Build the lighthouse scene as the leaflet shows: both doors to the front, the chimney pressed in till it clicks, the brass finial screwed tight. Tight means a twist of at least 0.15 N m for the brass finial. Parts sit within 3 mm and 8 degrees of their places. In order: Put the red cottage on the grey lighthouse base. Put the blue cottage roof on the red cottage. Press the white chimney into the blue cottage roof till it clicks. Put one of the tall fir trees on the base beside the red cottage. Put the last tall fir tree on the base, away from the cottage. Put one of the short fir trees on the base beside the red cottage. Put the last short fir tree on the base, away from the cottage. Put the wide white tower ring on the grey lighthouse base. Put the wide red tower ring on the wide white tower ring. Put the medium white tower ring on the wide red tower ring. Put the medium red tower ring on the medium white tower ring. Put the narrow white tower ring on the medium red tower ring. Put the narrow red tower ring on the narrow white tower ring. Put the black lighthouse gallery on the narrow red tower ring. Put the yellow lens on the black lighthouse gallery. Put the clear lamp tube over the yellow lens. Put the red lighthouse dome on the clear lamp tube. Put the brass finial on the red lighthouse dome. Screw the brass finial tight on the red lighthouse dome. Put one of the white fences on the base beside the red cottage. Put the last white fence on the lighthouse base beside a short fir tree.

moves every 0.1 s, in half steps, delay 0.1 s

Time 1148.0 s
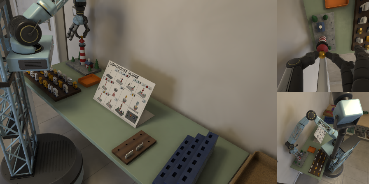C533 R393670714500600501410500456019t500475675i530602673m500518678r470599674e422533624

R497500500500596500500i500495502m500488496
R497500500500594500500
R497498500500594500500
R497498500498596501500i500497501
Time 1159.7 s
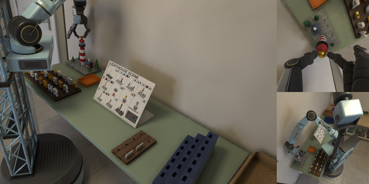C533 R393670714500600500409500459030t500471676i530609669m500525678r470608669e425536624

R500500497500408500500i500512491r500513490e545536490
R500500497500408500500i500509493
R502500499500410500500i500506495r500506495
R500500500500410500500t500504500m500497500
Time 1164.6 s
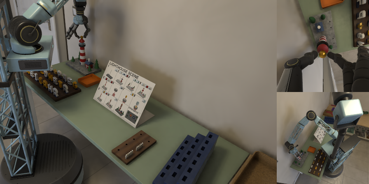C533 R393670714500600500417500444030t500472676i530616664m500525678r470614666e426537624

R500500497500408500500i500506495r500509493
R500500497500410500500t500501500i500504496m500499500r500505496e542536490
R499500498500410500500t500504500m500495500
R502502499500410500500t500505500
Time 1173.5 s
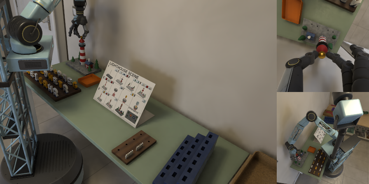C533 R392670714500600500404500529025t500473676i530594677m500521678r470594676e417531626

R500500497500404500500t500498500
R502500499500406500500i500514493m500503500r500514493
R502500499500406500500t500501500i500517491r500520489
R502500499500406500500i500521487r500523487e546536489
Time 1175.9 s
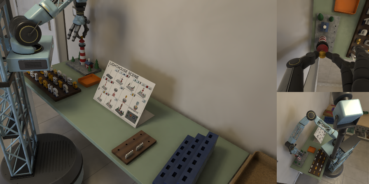C533 R393671714500600500426500433019t500476676i530607671m500518678r470604672e429539623

R497498500500594500500r500492504
R497498500500596500500i500495502
R497498500500596500500i500495502e461472507
R498498501500596500500i500495502r500498501
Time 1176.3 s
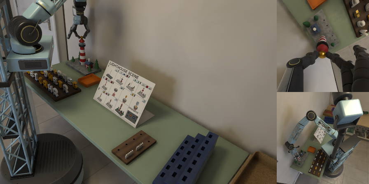C533 R393671714500600500400500497019t500476676i530600674m500518678r470596676e421533625

R498498501500596500500i500494503
R498498501500596500500
R498498501500598500500
R498498501500600500500
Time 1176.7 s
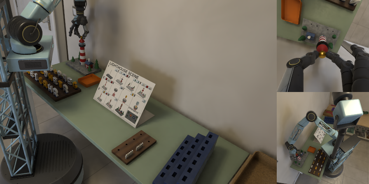C533 R393671715500600500422500563019t500476676i530595676m500518678r470595676e411528627

R500498503500600500500
R500498503500582500500
R498498501500542500500
hold
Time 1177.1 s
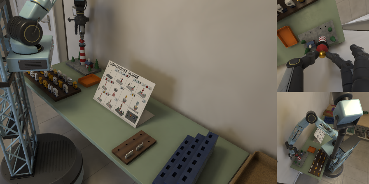C533 R393671715500600500468500595019t500476676i530594677m500518678r470595676e403525629

R498498501500500500500
hold
hold
R497500500502494499500t500506498m500493498
R497500500502484499500t500501500m500499500
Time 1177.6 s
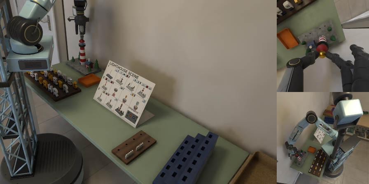C533 R393671715500600500468500595019t500476676i530594677m500518678r470595676e403524629

R497500500500456500500t500499500m500501500
R497500500498428501500e542518490
R499500498500414500500t500499500m500501500
R500500497500412500500t500502499i500530480m500498500r500530481
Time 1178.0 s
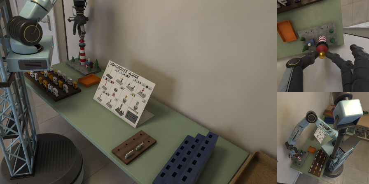C533 R392670715500600500437500577022t500473677i530594677m500519678r470595676e409527627

R499500496500412500500m500495500
R500500497500418500500
R503500500500446500500t500504499i500509493m500497499
R500502500500478500500t500507498i500498502m500492496r500498502
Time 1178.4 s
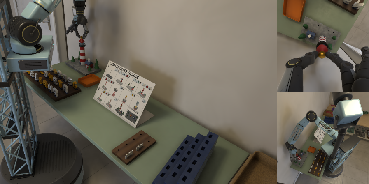C533 R392670714500600500404500527021t500474676i530623658m500518679r470623658e416530626

R500500500t500510497i500493506m500488494r500493506
R500500500500500500500t500508497m500489495
Rt500507498i500492506m500491497r500492506
Rt500503499i500492506m500495498r500492506
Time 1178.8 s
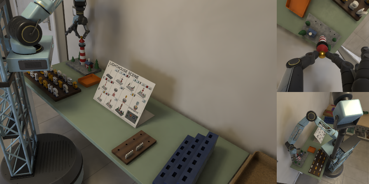C533 R392671714500600500403500523019t500475676i530618663m500517678r470618663e417531626

R500498500500506500500i500492505r500492505
R500500500500536500500i500492505r500494504
R501500502500568500500i500493504
R501500502500584500500t500504499i500495503m500493498r500496502
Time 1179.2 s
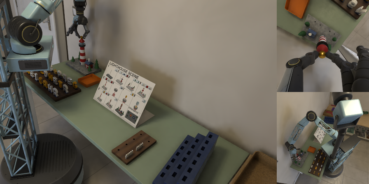C533 R392671714500600500405500533020t500475676i530609669m500518678r470609669e415530626

R501500502500586500500t500505498i500495503m500492497r500495503
R503498500500588500500t500506498i500494503m500491497r500494503e467484508
R503500500500582500500t500507498i500493504m500489496r500493504
R503500500500550500500t500507498i500494503m500488496r500493503
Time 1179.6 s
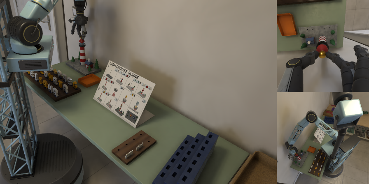C533 R393671715500600500450500586019t500475676i530602673m500518678r470603672e406526628

R500498500500518500500t500508498i500495503m500487495r500494503
Rt500507498m500489496r500495502
Rt500504499m500493498
Rt500503500i500501499m500496499r500501500
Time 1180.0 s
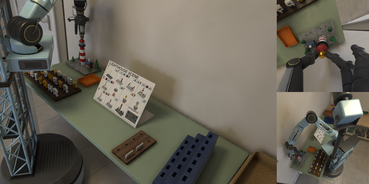C533 R393671715500600500463500593019t500475676i530596676m500518678r470596676e405525628

R500500500500496500500t500501500i500501499m500498500
R500500500500486500500t500500499m500500499
R499502498500452500500t500500499m500500499
R500502497500418500500t500499500m500501500r500499500
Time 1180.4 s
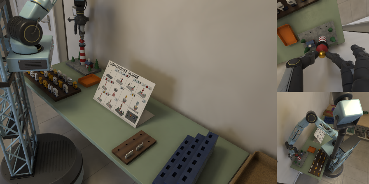C533 R393671715500600500449501586022t500474676i530597675m500519678r470598675e407526628

R500500497500404500500t500499500m500501500
R500500497500402500500t500497500m500503500
R497500497500404500500t500496500m500504500
R499500496501404502500t500498500m500503500
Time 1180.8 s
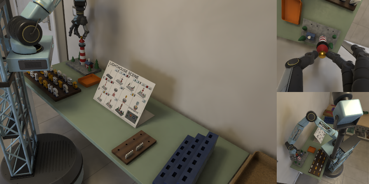C533 R392671714501600500405501532027t500472676i530597675m500522678r470597675e416530626

R500500497500404500500i500510495m500504500r500511494
R500500497500404500500t500501500i500519489r500519489
R499500498500404500500i500520488r500520488e549534489
R502500499500406500500i500516489r500516489
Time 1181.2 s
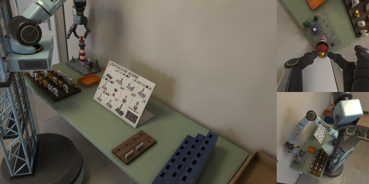C533 R393671714500600500407500462031t500471676i530613666m500525678r470613666e425536624

R503500497500408500500i500510492r500510492
R502500499500408500500i500506494r500506495
R500500500500408500500i500504496r500504497
R502502499500408500500t500502500m500498500r500502498
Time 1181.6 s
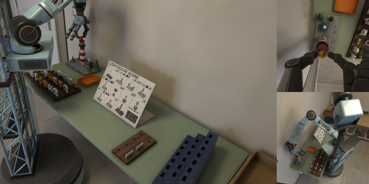C533 R393671713500600500452500412031t500472676i530623658m500526678r470624658e433543622

R502502499500410500500t500505500m500496500e536538493
R502500499500412500500m500496500
R503500500500434500500t500505500m500496500
R500500500500466500500t500499500m500496500
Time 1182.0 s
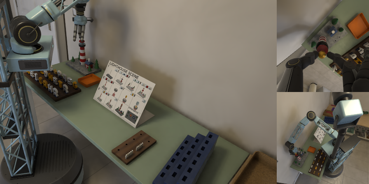C533 R394671714500600500511500401024t500475676i530624657m500522678r470621660e440550621

R499500498500490500500t500499500m500496500
Rm500496500
Rt500502499m500499499
Rt500511496i500497503m500488495r500501499
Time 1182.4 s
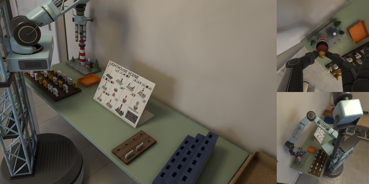C533 R394671714500600500515500401022t500474676i530624657m500519678r470621660e440550621

Rt500519493i500494505m500477489r500498502
R500498500500510500500t500522492i500492506m500471486r500494505
R499498498500524500500i500492506r500492506
R499498498500534500500i500492506r500492506
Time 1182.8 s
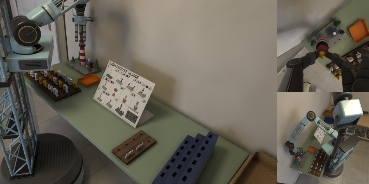C533 R394671714500600500507500400018t500477675i530616663m500518677r470616665e439549621

R499496498500538500500i500492505m500471486r500494505
R499498498500538500500i500492505r500494504
R499498498500538500500i500492505r500496502
R499498498500538500500i500492504r500498501e492490499
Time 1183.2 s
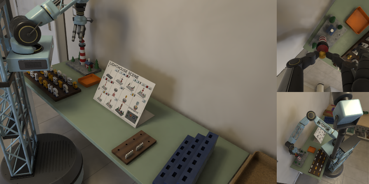C533 R394671714500600500479500402018t500477675i530607669m500518677r470606672e436546622

R499498498500538500500i500492504
R499498498500538500500i500493504
R499498498500538500500
R499498498500536500500i500496503
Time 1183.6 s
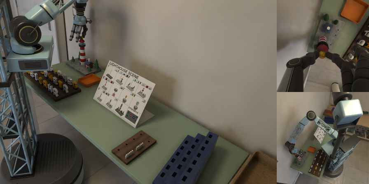C533 R394671714500600500453500412018t500477675i530599674m500518677r470603673e434544622

R499498498500536500500i500496502
R499498498500538500500
R499498498500538500500
R499498498500536500500
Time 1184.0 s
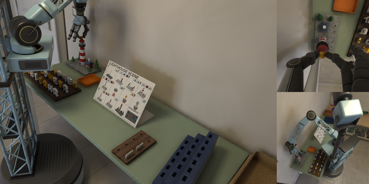C533 R393671714500600500431500428018t500477675i530595676m500517677r470603673e430540623

R499498498500536500500
R497498500500538500500
R497498500500538500500
R497498500500538500500e489490502
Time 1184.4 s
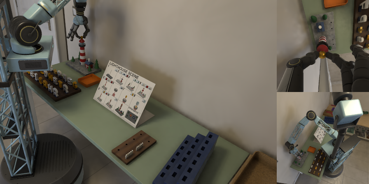C533 R393671714500600500414500450018t500477675i530595676m500517677r470603673e427538624

R497498500500538500500
R497498500500536500500
R497498500500536500500
R497498500500538500500
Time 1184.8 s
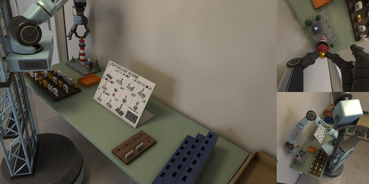C533 R393671714500600500403500475018t500477675i530595676m500517677r470603673e424535624

R497498500500538500500
R496498501500536500500
R496498501500536500500
R496498501500538500500
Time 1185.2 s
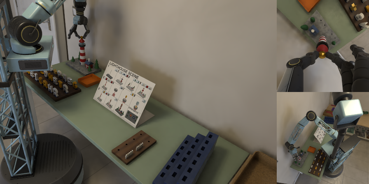C533 R393671714500600500400500502018t500476676i530595676m500517677r470603673e420533625

R496498501500538500500
R497498500501538502500
R497498500501538502500
R497498500500536500500
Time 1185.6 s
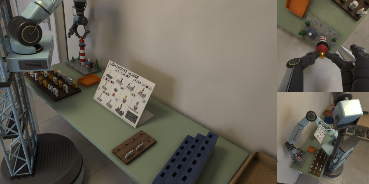C533 R392671714500600500405500530018t500476676i530595676m500517677r470603673e416531626

R497498500500536500500
R497498500500528500500
R497498500500514500500
hold
